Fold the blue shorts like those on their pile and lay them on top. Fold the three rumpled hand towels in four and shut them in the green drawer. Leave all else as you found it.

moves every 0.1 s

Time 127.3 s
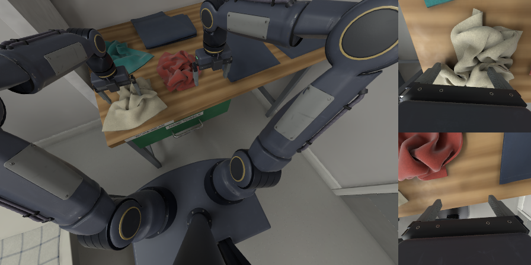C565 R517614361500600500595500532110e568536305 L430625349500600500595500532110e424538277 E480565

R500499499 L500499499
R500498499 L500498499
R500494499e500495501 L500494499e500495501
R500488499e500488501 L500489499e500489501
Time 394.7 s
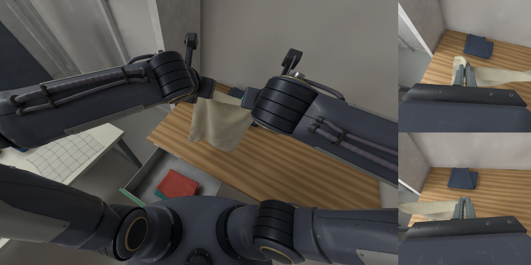C555 R551579333528564572593500464004e598542245 L508579351528565571593500464004e426534267 E500555

hold
hold
hold
hold
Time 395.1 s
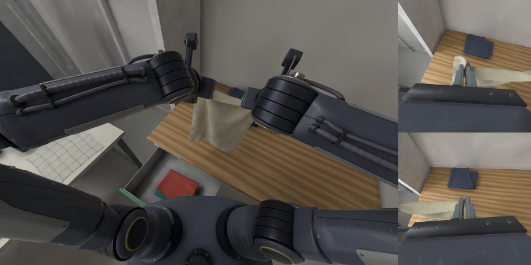C555 R551579333528564572593500464004e598542245 L508579351528565571593500464004e426534267 E500555

hold
hold
hold
hold
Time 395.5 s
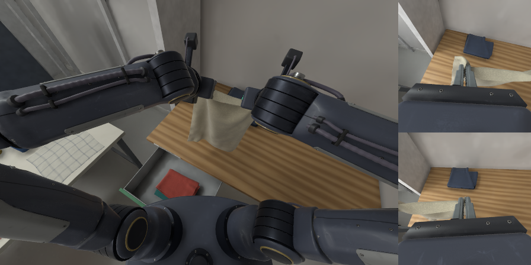C555 R551579333528564572593500464004e598542245 L508579351528565571593500464004e426534267 E500555

hold
hold
hold
hold
hold
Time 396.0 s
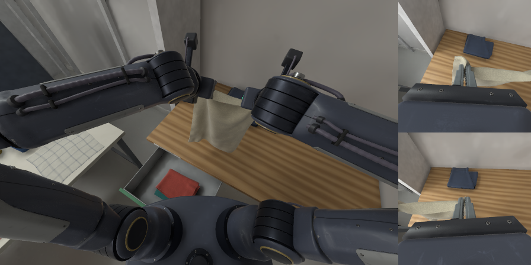C555 R551579333528564572593500464004e598542245 L508579351528565571593500464004e426534267 E500555

R499506497 L499506497
R499515496 L498514496
R499524496 L498524496
R499530498 L499530498
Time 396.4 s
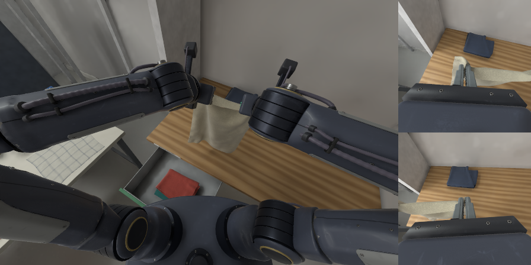C555 R551584333528564572593500464004e598542245 L508585350527564571593500464004e426534267 E500555

R501530503 L501530503e501502517
R504527510499500501500 L504528510
R507520519498500501500 L506521520499499500500
R510516526 L510515526498500501500
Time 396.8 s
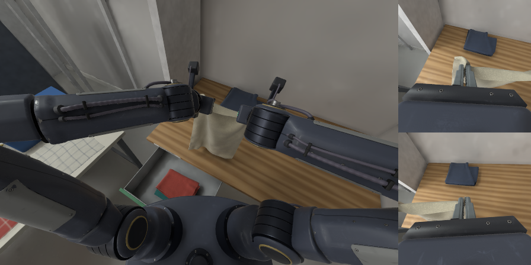C555 R552595336528565571593500463004e594539246 L509596353527565571593500464004e428535277 E500555

R511513529498500501500 L511512529
R511512529 L510513529499500500500
R510512528499499500500 L509512528499499500500
R510513528499499500500 L510513529498499501500
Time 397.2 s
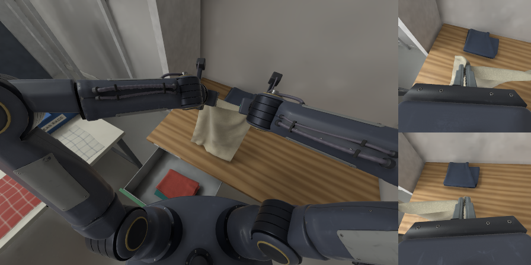C555 R557602349527567569593500464004e587535251 L514602366527567569593500464004e432539291 E500555

R510513528498500501500 L510513528
R511513528 L510514528499500500500
R510514527499500501500 L509513527499500500500
R510515526499499501500 L509514527
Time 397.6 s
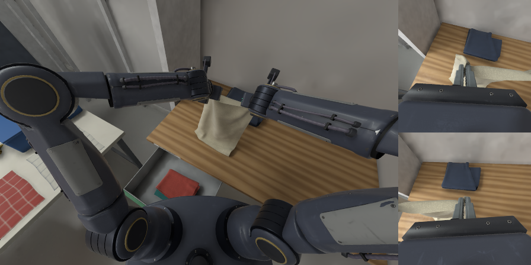C555 R562608361526569567593500464004e578532259 L519608378526569567593500464004e438544302 E500555

R510516527498500501500 L510516527498499501500
R510517526498500500500 L510518526
R509518525498500500500 L509518524498500500500e511520525
R509519523498500501500 L509519523498500501500
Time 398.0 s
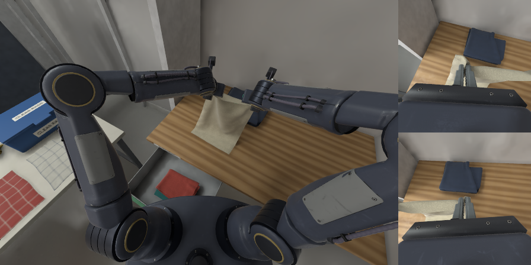C555 R566615371526571565593499464004e570532270 L523615388525571566593500464004e443552313 E500555

R508520523498500501500 L508521523497500501500
R509522522498500501500 L508522522497500501500
R508523521497499501500 L507523522498499501500
R508524520497499501500 L507523521498499501500
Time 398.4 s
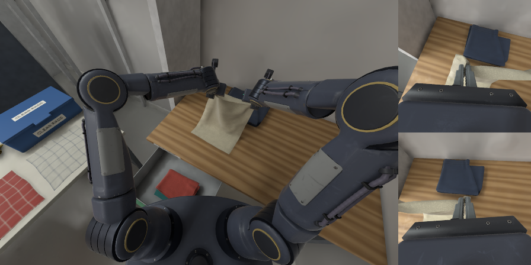C555 R570624381525574563593500463004e565535283 L526624398524575562593500464004e449560322 E500555

R508525519497500501500 L507525519497500501500
R507526517497500502500 L507526518497500501500
R505527515496500502500 L506528515497499501500
R505528512496500501500 L505529512496499501500
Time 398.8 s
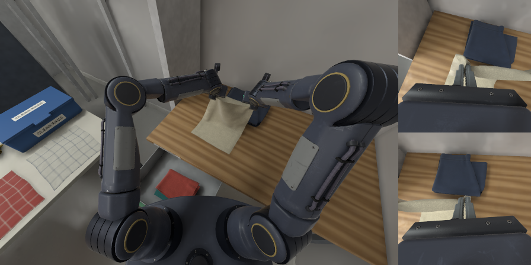C555 R574637390523578558593500464004e565540296 L530637408522578558593500464004e456570328 E500555

R503524509497500501500 L503524509497500501500
R501517506498500501500 L501516506498500501500
R500509502 L500508503
hold
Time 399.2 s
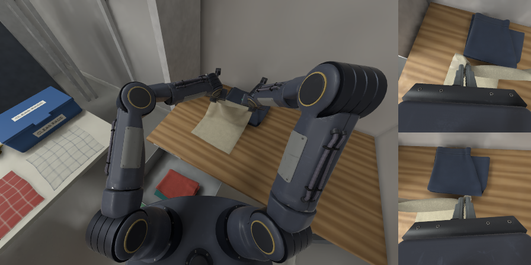C555 R575645393522581555593500464004e565545302 L531645411521581555593500464004e459576331 E500555

hold
hold
hold
hold
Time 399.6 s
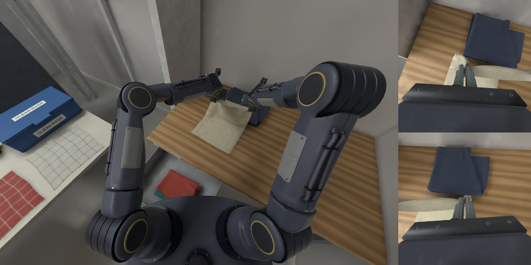C555 R575645393522580555593500464004e564545302 L531645411521580555593500464004e459576331 E500555

hold
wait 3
R494503499499502501500 L495502500498501501500e495509504
R489507499497503501500 L491506503497503501500e492513506
R482511498495505502500 L485512506495505502500
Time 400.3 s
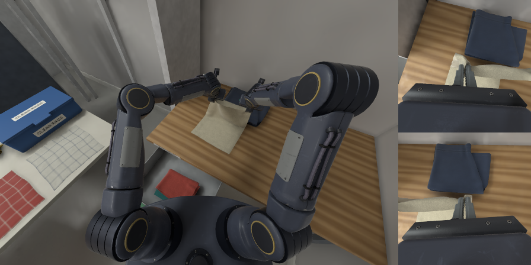C555 R572647393522582552592500461004e563546304 L529647412522582552592500461004e457579333 E500555

R478514496494507503500 L483515506494507502500
R478517492493509503500 L485517503493509503500
R480517488493509503500 L487518501493509503500
R483517482494507503500 L490518496495507503500
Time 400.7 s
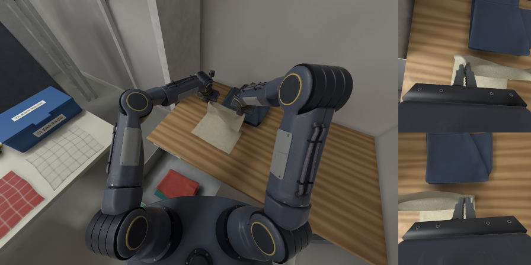C555 R564653391524587542587500451004e559549308 L524654414523588542588500452004e454586335 E500555

R486517479496505502500 L492516490496505502500
R488516477497503502500 L491516483497504502500
R487516477497503502500 L489516480497503502500
R487516477497503502500 L488515479497503502500
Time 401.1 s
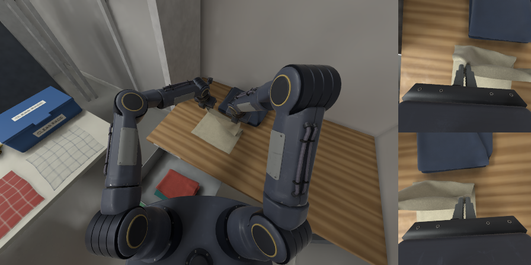C555 R558661381523591536584500446004e554549309 L519662407523590536585500447004e450587336 E500555

R487516478497503502500 L488515479497503502500
R488516479497502502500 L488517480497503502500
R487518479497501502500 L488519481497502502500e488505501
R488519481498501501500 L489519483498502501500
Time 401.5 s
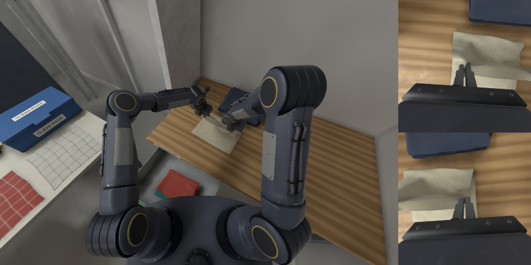C555 R552669373521592531583500444004e549550310 L514670400521592532583500444004e445587335 E500555

R488520483498501501500 L489520483498501501500
R488521483498501501500 L489521483498501501500
R489522483498501501500 L489521483498501502500
R489521484498501501500 L490521484498501502500
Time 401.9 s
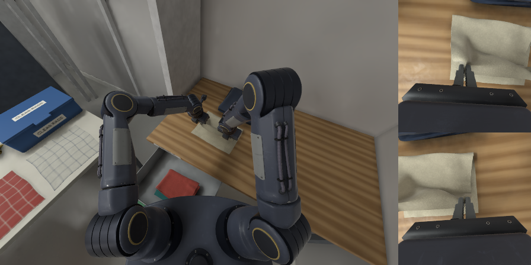C555 R548678366521594529582499442004e542553312 L510679393520594529582500443004e441588335 E500555

R490522484498500502500 L491522485498501501500
R491523485498500502500 L491524485498501501500
R492523487 L492523487498500501500
R493519490499500501500 L494519489498500501500e498510502
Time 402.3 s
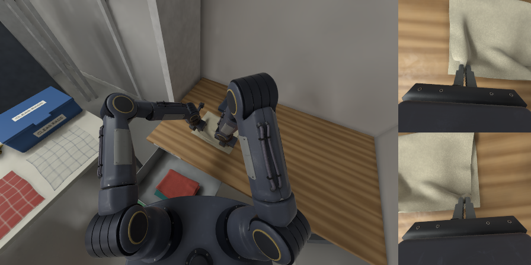C555 R544688361519595526582500442004e534559316 L506689388518595526582500443004e440590336 E500555

R495514492499500501500 L495514492e498509502
R498507495 L498507495e499507502
hold
hold
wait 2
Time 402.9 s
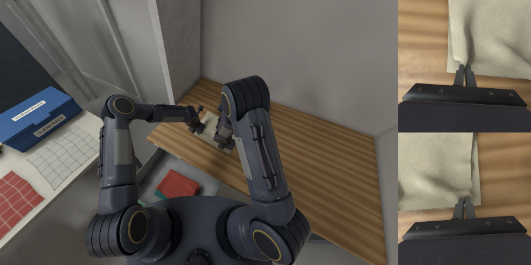C555 R543691359518595526582500442004e531562317 L505691386518595526582500443004e439592336 E500555

hold
L500499500
hold
L501499499
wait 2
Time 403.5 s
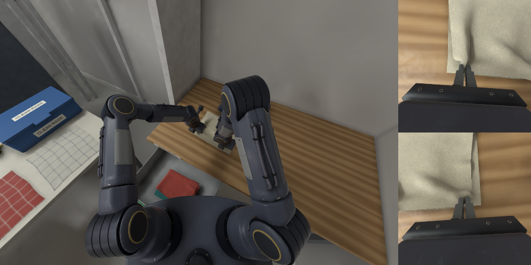C555 R543691359518595526582500442004e531562317 L505691387518595526582500443004e439592336 E500555

hold
R500504499499500501500 L500504499499501501500
R500509498498500502500 L500509498498501502500
R500512498497500502500 L500511498497500502500
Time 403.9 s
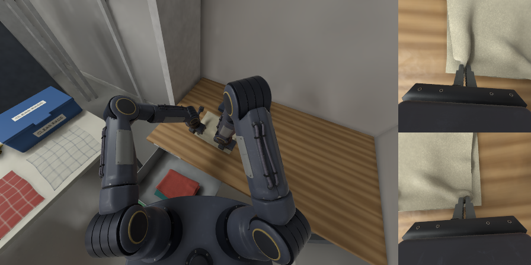C555 R543693359517596524582500442004e533563318 L505694386517596524582500442004e440594337 E500555

R499511498497500502500 L499509498497500502500
L499506498
R500502499
hold
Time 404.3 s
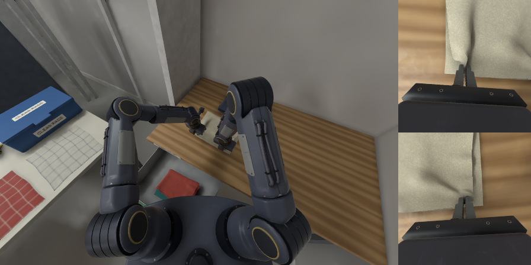C555 R543696359515596522582500442004e535565321 L505696386515596522582500442004e441596337 E500555

R500500499
R500500499500500500504 L500500499500500500514
R501500498 L499500500500500501505
R503500497500500500510 L498500501500500501511
R504500497 L497500502
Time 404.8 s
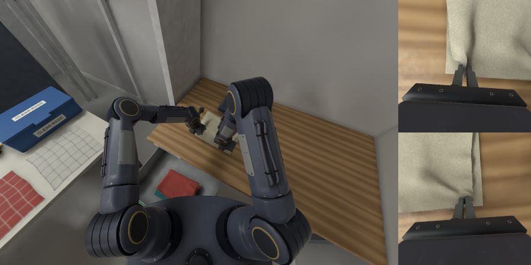C555 R543696359515596522582500442011e535565321 L504696387515597522582500443009e442596337 E500555

R504500496499500500518 L496499502500500500514
R504500497 L497499501
R503500497500500501507 L497499501499500500507
R503500497 L496500502
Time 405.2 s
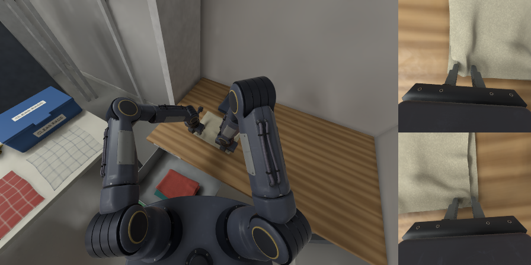C555 R545696358514597521582500442029e537565321 L503696388515597520582500443029e441596337 E500555

R503499497500500500508 L496500502500500500508
R504499497 L497499502
R504500497499500500507 L497499501500500501507
R504500496 L497500501
